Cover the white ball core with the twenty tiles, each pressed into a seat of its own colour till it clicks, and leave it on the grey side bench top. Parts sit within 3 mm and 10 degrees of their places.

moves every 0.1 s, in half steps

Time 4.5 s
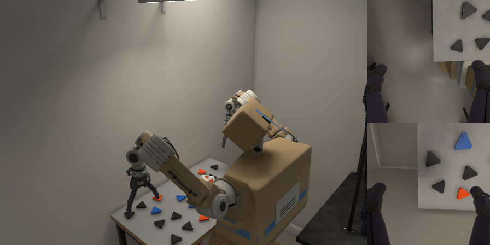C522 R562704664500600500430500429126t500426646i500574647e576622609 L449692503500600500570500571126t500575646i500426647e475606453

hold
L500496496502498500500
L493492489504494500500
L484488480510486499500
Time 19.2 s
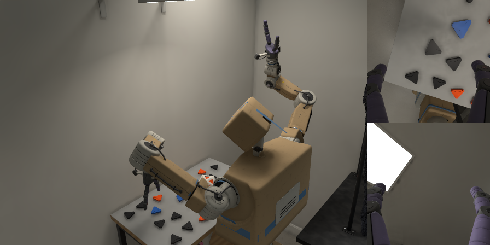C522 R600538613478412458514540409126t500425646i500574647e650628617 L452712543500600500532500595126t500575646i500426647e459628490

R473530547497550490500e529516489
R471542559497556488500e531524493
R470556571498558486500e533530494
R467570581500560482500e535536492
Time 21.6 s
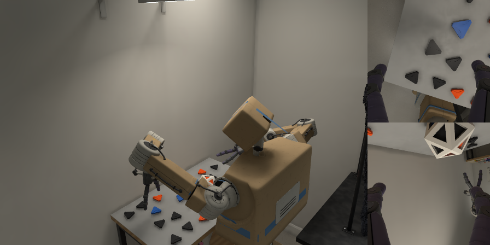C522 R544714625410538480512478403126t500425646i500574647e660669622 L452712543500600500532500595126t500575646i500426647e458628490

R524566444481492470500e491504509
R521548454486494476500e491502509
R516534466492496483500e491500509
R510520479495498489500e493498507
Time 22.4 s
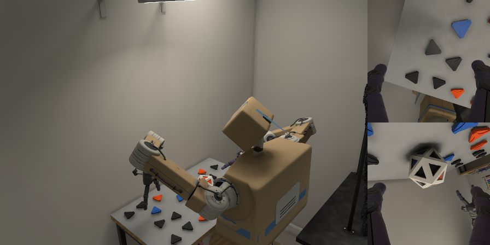C522 R549725616418550472511467406126t500425646i500574647e658668623 L452712543500600500532500595126t500575646i500426647e459628490

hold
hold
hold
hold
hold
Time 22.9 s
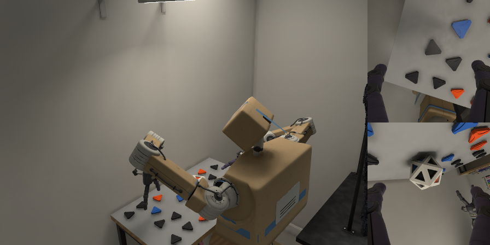C522 R549725616418550472511467406126t500425646i500574647e658668623 L452712543500600500532500595126t500575646i500426647e459628490

R479504494500500498500
R457512491
R439518489
R435520487
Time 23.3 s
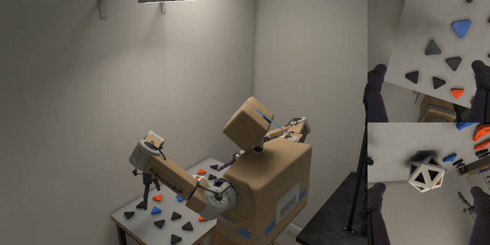C522 R541728615418551472511467406126t500425646i500574647e650669628 L452712543500600500532500595126t500575646i500426647e459628490

R447516488498502498500
R463508492
R481502494
hold
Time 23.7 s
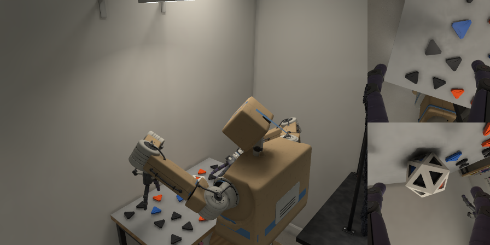C522 R532731613419551472510465407126t500425646i500574647e641671632 L452712543500600500532500595126t500575646i500426647e459628490

hold
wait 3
R500496500
hold
hold
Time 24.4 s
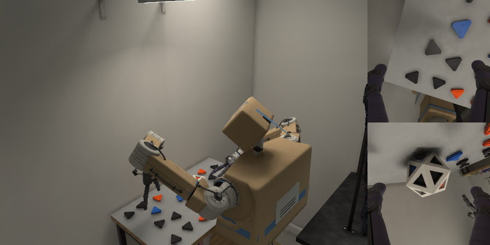C522 R532731613419551472510466407126t500425646i500574647e641671632 L452712543500600500532500595126t500575646i500426647e459628490

hold
R485506492
R469518487
R450528480502500502500
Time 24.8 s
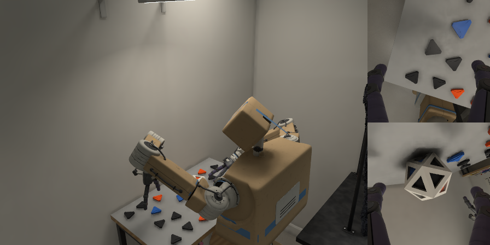C522 R528733612419551472510466407126t500425646i500574647e637672634 L452712543500600500532500595126t500575646i500426647e459628490

R442532478
R444530478
R456524481
R471516487
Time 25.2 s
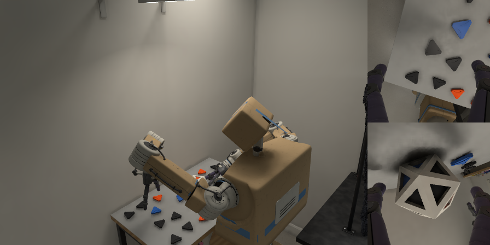C522 R517740608418550472511466407126t500425646i500574647e625678636 L452712543500600500532500595126t500575646i500426647e459628490

R481510490
R490504495
hold
hold
hold
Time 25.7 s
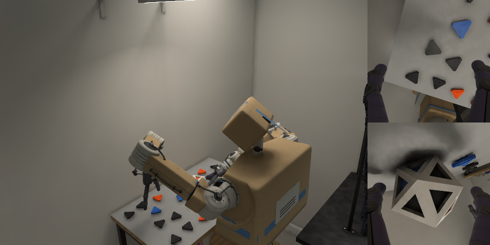C522 R515741607418551473511466406126t500425646i500574647e622679636 L452712543500600500532500595126t500575646i500426647e459628490

R486496498502502500500
R472496499502504500500
R468496499500504500500
R476496499500504500500
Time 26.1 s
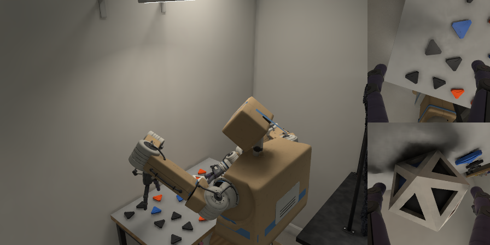C522 R511741608418551474509467406126t500425646i500574647e618680636 L452712543500600500532500595126t500575646i500426647e459628490

hold
hold
hold
R500498498
Rt500505500i500494500
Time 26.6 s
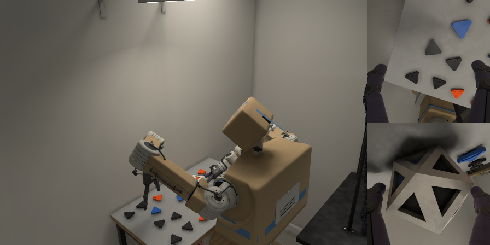C522 R509741608417551475508467406126t500425646i500574647e617680636 L452712543500600500532500595126t500575646i500426647e459628490

R498498498t500512500i500488500
R496500498500502498500t500512500i500489500
Rt500510500i500489500
Rt500507500i500489500
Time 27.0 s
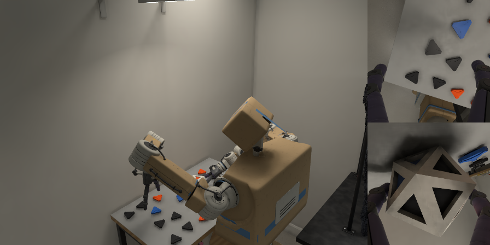C522 R509741608418551476507467406105t500439646i500561647e616680636 L452712543500600500532500595126t500575646i500426647e459628490

Rt500505500i500489500
Rt500505500i500489500
Rt500502500i500501500
Rt500507501i500484500
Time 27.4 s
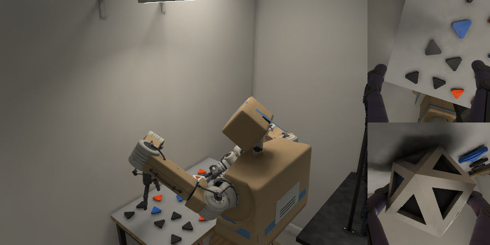C522 R509741608418551476507467406094t500443646i500554647e616680636 L452712543500600500532500595126t500575646i500426647e459628490

Rt500520501i500466497
Rt500530499i500452491
hold
Rt500532497i500450488
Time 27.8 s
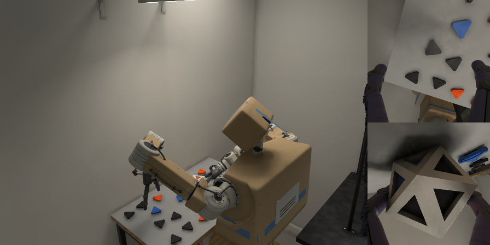C522 R509741608418551476507467406087t500447646i500551647e616680636 L452712543500600500532500595126t500575646i500426647e459628490

R502494498t500530497 L501498494t500495500i500506500
R502478498498500502500 L500502480500498500500t500488500i500512500
R500460498494498503500e504480504 L507506469500496500500t500488500i500511500
R498456498483496506500 L543516477500488500500t500490500i500511500
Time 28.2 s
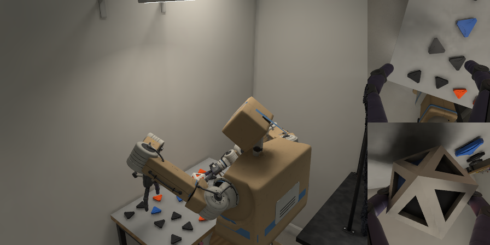C522 R509736607417549473508463407087t500448645i500552646e617679636 L453714539500600500530500595108t500562646i500438647e457628486

R500464498473494509500 L583524495500482500500t500493500i500511500
R502470498469492511500 L603528511500480500500t500495500i500511500
R502472498468492513500 L608528520500478500500t500495500i500511500
R500472498469490511500 L604530523500478498500t500494500i500511500
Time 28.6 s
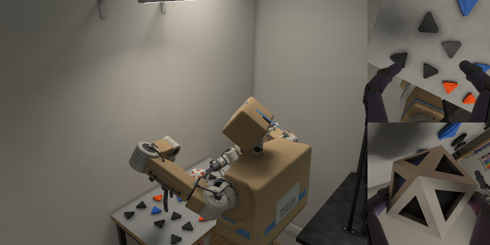C522 R509730607416536460516445418087t500448645i500552646e619680636 L474720542499600500515500599087t500555646i500451647e458631492

R500472496469490511500 L604532523502478498500t500493500i500509500
R497472492469490509500 L602536523502476498500t500492500i500504500
R497474490469488509500 L602538525502476498500t500492500i500503500
R496478485469488509500 L598544525502478498500t500503500e546530575
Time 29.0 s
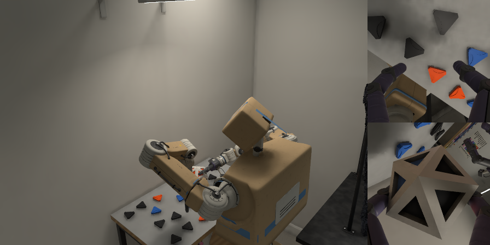C522 R508725606418522448525431432087t500448645i500552646e618683635 L492727547499600501501499600072t500546646i500457647e464636506

R494484481469488507500 L594550524502478498500t500497500i500514499
R492490479473488507500 L580556521502478498500t500498500i500501500
R494500481477488506500 L561556517502482500500
R496504483481490504500 L537550508502488500500t500497500
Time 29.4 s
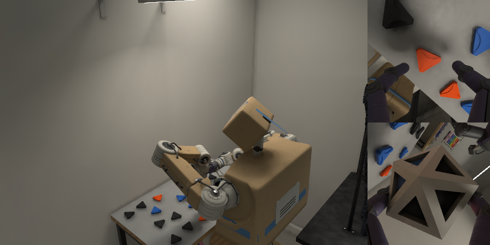C522 R507724602423505437534419452087t500448645i500551646e614690633 L510740553499600501485499599067t500544647i500461647e474644520

R497504488488494503500 L518538502502494498500
R499500492494498501500 L506520499502496498500
hold
R500496496 L500498498500500500500
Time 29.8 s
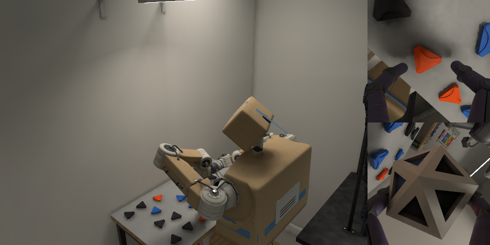C522 R507724601424502435535417456087t500448645i500551646e612692632 L512744553500600502482498598066t500542647i500459647e475648523

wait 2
L500498496
hold
L498498496
L499498494
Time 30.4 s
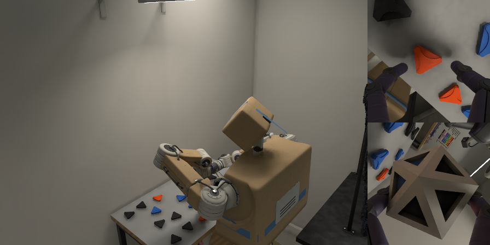C522 R507724601424502435535418456087t500448645i500551646e612692632 L511744553500600502483498598066t500542647i500459647e475649523

hold
hold
hold
L500512500t500495500i500505500
L502526502
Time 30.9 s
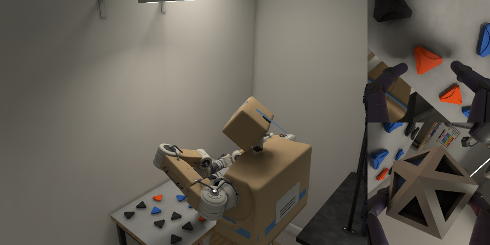C522 R507724601424502435535418456087t500448645i500551646e612692632 L511744553500600502483498598066t500542647i500460647e475649523

L500526500502500500500t500495500i500505500
L500520498t500495500i500505500
Lt500495500i500505500
Lt500494500i500505500
